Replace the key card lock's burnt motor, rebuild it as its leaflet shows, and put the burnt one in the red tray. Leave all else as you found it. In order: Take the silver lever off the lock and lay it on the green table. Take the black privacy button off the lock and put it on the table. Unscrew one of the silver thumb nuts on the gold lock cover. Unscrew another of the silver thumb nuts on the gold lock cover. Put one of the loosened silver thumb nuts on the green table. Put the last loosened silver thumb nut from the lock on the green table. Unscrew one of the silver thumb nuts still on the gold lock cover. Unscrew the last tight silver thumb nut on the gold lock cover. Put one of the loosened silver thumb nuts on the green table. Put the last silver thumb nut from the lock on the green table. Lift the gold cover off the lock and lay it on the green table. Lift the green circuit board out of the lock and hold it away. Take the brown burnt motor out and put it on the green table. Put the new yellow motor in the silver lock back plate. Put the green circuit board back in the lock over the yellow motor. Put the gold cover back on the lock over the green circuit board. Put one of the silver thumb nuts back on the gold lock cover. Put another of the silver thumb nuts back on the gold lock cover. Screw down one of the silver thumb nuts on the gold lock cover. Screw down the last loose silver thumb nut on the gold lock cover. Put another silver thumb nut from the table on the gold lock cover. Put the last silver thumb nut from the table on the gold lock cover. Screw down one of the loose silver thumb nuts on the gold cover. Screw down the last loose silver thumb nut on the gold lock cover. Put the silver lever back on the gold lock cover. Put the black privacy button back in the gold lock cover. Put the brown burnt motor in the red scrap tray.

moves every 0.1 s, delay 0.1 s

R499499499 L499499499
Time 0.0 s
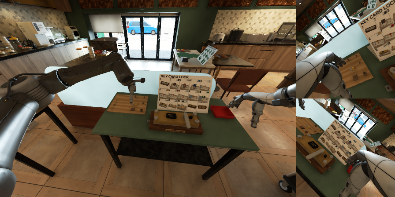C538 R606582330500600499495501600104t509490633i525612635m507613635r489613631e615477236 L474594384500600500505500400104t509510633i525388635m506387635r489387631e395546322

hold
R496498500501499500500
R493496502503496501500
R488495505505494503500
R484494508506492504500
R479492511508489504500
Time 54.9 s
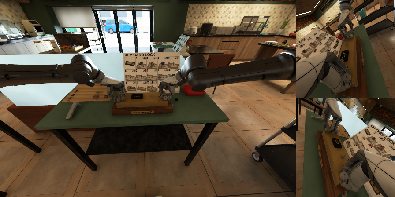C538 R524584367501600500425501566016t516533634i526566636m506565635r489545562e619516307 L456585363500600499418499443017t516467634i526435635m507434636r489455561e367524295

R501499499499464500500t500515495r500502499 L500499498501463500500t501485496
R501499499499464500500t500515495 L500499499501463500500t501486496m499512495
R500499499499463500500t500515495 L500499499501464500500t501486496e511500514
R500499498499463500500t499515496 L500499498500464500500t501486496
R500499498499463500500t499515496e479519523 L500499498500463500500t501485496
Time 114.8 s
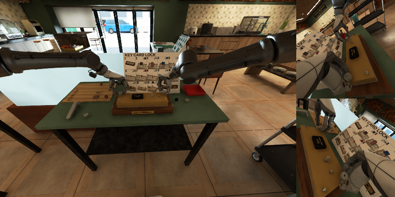C538 R524584383501600498447502585033t514526635i526575635m507575635r489544571e606504312 L455584380500600501405500469033t515474634i526425636m507425636r489456571e379520305

R499499499501547500500 L501499499499547500500e533525532
R500499499501547500500 L500500499499547500500
R500498499501547499500e457491517 L501500499499547501500e547514531
R500499499500543498500 L502501498499543501500
R500501499500532498500 L501501499499532501500e539502518
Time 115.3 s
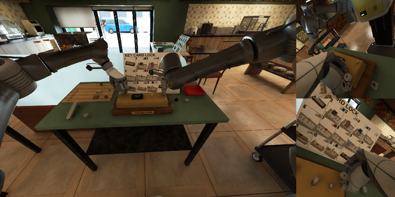C538 R524584383498600500530501596033t514526635i526575635m507575635r489544571e593502318 L456585380501600501414501552033t515474634i526425636m507425636r489456571e394532319

R500502499500520499500 L501502499499520502500
R500501498500509499500 L501500498500510502500
hold
hold
R500499499
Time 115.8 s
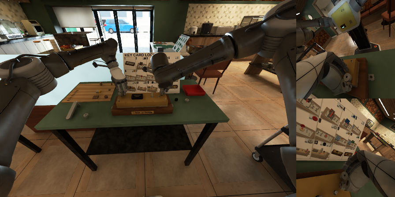C538 R524585382499600500559501580033t514526635i526575635m507575635r489544571e583501322 L456585379501600500437501578033t515474634i526425636m507425636r489456571e404532324

hold
Rt500503500i500499500m500499500 Lt500499500i500502500m500502500
Rt501506500i500495500m500495500 L500499499t501495500i500505500m500505500
Rt501506500i500495500 Li500506500m500506500
Rt501506500i500495500m500495500 L500499499500499500500t501495500i500506500m500506500
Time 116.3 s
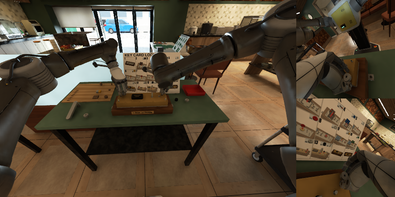C538 R524585382499600500559500581026t515530635i526572636m507572635r489544571e583501322 L456585380500600500437500577027t515471634i526428636m507429636r489456571e405532324

Rt500500499i500495500m500495500 L500500499t501496500i500506500m500506500
R500499499500499500500i500495500m500495500 L500500499500499500500t501496500i500506500m500503500
R500499500500498500500i500494500m500495500 L500500499500498500500t500499500i500502500m500502499
R500499500500497500500i500496500m499500500 L499500499500497500500t501492498i499504498m499505497r500500499
R500499499500496500500t501507499i499498499m499498499r500500499 L499499498500496500500t501486495i498507497m499508496r500500497
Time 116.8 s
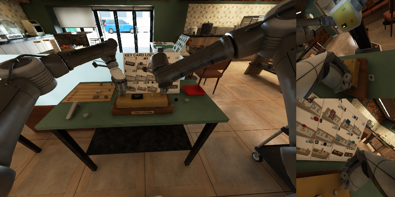C538 R524585383499600500558500582020t515529634i526565636m507566636r489544571e583501322 L456585380500600500434500576020t515468635i526433636m507432636r489456571e404533324

R500499499500491500500t501514497i499496498m499495497r500500497 L500499498500491500500t502483495i498509497m499510496
R500498499500486500500t501514497i499495498e511501497 L500499499501486500500t501484495r500500497
R501498499500478500500t501513497m500495498r500500497 L500498499501478500500t501484495r500500497
R500498499500469500500t501514496i499494498m500494498r500500497 L500498499500469500500t501484495r500500497e474494485
R501498499500464501500t501515495i498493497m500493497r500500497 L500498499500464500500t501484495r500500497
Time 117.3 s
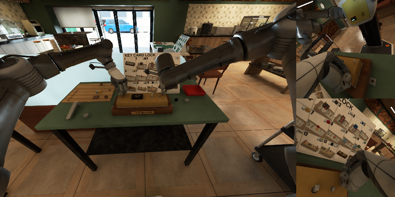C538 R524585383500600499533501595018t515532634i526565635m506566635r489544568e589502320 L456586380500600500416500555017t516466634i526434635m506433635r489456566e398532321

R501498499500463501500t501516495i498492497r500500497e531509489 L500498499501463499500t501484495r500499497e471489480
R501498499500464501500t501515495r500501497 L500498499501463499500t501484495r500499497
R501498499501464501500t501515495r500501497 L500498499501464499500t501484495r500499497
R501498499500463501500t500515496r500501497e517504491 L500498499501464499500t500484495r500499498e483479479
R501498499500463501500t500515496r500501498 L500499499501463500500t500484495
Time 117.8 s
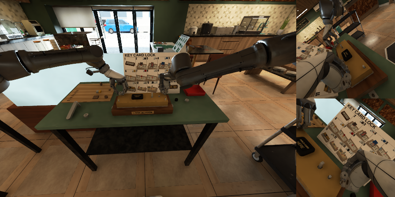C538 R524585383501600499466501594017t516533633i525566635m506566635r489545562e604506314 L456586380499600500400499490016t516466634i526434635m506434635r489455562e383525310

R501498499500464501500t500515496 L499499499501463500500t500484495i498509497r500498499
R501499500500465501500t500515496r500502499 L499499499501465500500t500484495
R501499501500465500500t500514496m500492497 L499499499501466499500t500484495e507468489
R501499500500465500500t500514496 L500499499501465500500t500484495
R501499500500465500500t499514496i499490497 L500499499500465500500t500484495
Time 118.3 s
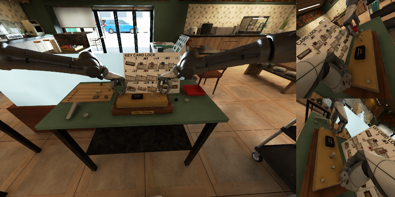C538 R524585383502600500415501553017t516533634i526567635m506565635r489547560e607506313 L455585380500600500428500431016t516466634i526434636m506434635r489453560e380509301

R501499499499464501500t499514496m500494498 L500499499500464500500t500484495
R500499499499463501500t499514496e490533520 L500499499501464500500t500484495m500507497
R500499498499463500500t499514496 L500499499501463500500t500485495
R500499498499463500500t499513496 L500499499501463500500t500484495
R500499499499463500500t499513496 L500499499500464500500t499484495
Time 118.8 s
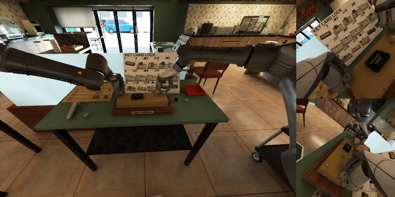C538 R524585383501600501401501489016t516534634i526567636m507565635r489547560e605522321 L456585379500600500487500401016t516466634i526434635m506434635r489453560e384504301

R500499498499464500500t499513496e465516522 L500499499500464501500t499484495e528493517
R500499498499464499500t499513496 L500499499500463501500t499484495
R501499499500464499500t499514496 L500499499500463501500t499484495
R501499499500464499500t498511497i498490497m500495498 L500499500500464501500t499484495e537494518
R501499499500473499500t498508497i498491497m500496498 L500499499500473501500t499484495
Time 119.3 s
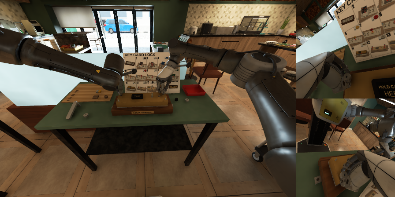C538 R523585383500600501430500429016t516534634i526567636m507565635r489547560e589531331 L456585379501600501552500415016t516467634i526434635m506435635r489453560e397501309

R501499499500488499500t498508497 L500499499499487501500t499483495m501506498
Rt498509497m500495498 Lt499483495
R501498499500500499500t498511497i498490497 Lt499483495
Rt498513497m500494498 Lt499483495
R500499499500500500500t498514496i498489496 Lt499483495
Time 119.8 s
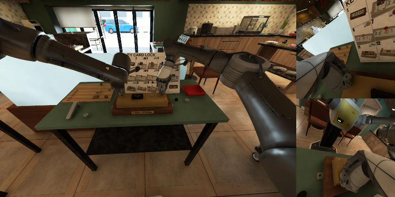C538 R523585382500600500444500417017t516533633i526567636m507565635r489547560e581532333 L456585379500600500566500425016t516467634i526435635m507435635r489453560e404500312

Rt498514496m500494497 Lt499483495
Rt498514496 Lt499483495
Rt498514496 Lt499483495
Rt498514496 Lt499483495
R500499499500500500500t498514496 Lt499483495
Rt498514496 Lt499483495
Rt498514496m500495498 Lt499483495
Rt497514496 Lt499483495
Rt498509498i499493498m500497499 Lt499489497i499506498m500504499
R501499499501502499500t500502500i500498500m500499500 L500499499500502500500t500497500i500501500m500501500
R502498499501505499500t500499500i500501500m500501500 L500499500500504500500t500501500i500499500m500499500
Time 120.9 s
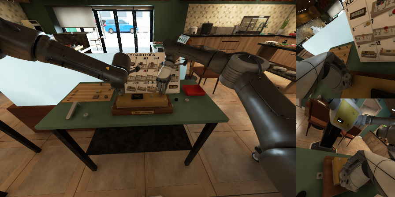C538 R523585382500600500444500417017t516533634i526567635m507565635r489547560e581532334 L456585379499600500566500425017t516467634i526435635m507434636r489453560e404500312

R502498498500508500500 L500499500501507500500
R501498498500510500500i500501499m500500499 L500498499501510500500t500500499i500499500m500499500
R501497499500514500500t500499500m500500499 L500497499500514500500t500500499i500499500m500499500
R501497499500521500500t499497500i500504500m500503499 L500497499500521499500t500503500i500496500m500496500
R500497499500533500500t499494500i500506501m500508500r500498504e530492487 L500497499500533499500t499506500i500492500m500491499r500502504e471508487
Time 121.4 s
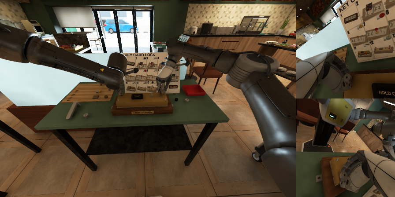C538 R523584382501600500429501430022t515531634i526569635m507569635r489547560e586531332 L456585379499600500550501414022t515471634i526433635m507432636r489453560e400500310

R500498498501543500500t499495500i500505500m499508500r500497507 L500498498500542499500t499506500m500493500r500503507
R500498498501547501500t500498500m499505500r500497507e539483477 L499499498500546499500t500502500m500496500r500503507e467511482
R500499498501547502500m500501500r500499506 L499499499500547499500t500499500r500501506
R500499499501547501500m500499500e525473476 L499499499500547499500r500500504
R500499499501546501500r500500503 L499499499500545499500
